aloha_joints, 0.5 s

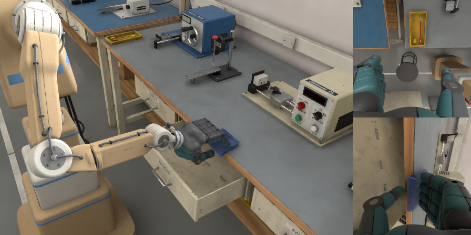R joints -20 40 106 28 -23 11, 487 -459 154, 87 0 -50, 50 1 87, 43, tips 0 -36 180, 43 32 183, 14 32 183, -14 32 183, -43 32 183. L joints -62 147 44 -7 75 -132, 473 699 461, 3 0 -100, 0 -100 0, 156, tips 0 97 180, 43 -93 183, 14 -93 183, -14 -93 183, -43 -93 183. Torso joints 523. Camera -115 -1193 942, 42 70 -58, 86 -52 0
[-1.088, 2.560, 0.763, -0.127, 1.315, -2.310, 1.00, 0.000, 0.097, 0.180, 0.043, -0.093, 0.183, 0.014, -0.093, 0.183, -0.014, -0.093, 0.183, -0.043, -0.093, 0.183, -0.343, 0.698, 1.856, 0.495, -0.401, 0.200, 0.27, 0.000, -0.036, 0.180, 0.043, 0.032, 0.183, 0.014, 0.032, 0.183, -0.014, 0.032, 0.183, -0.043, 0.032, 0.183, 0.523]

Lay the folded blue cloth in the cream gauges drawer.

[-1.087, 2.559, 0.763, -0.128, 1.314, -2.310, 1.00, 0.000, 0.097, 0.180, 0.043, -0.093, 0.183, 0.014, -0.093, 0.183, -0.014, -0.093, 0.183, -0.043, -0.093, 0.183, -0.346, 0.718, 1.879, 0.478, -0.417, 0.239, 0.18, 0.000, -0.029, 0.180, 0.043, 0.024, 0.183, 0.014, 0.024, 0.183, -0.014, 0.024, 0.183, -0.043, 0.024, 0.183, 0.523]
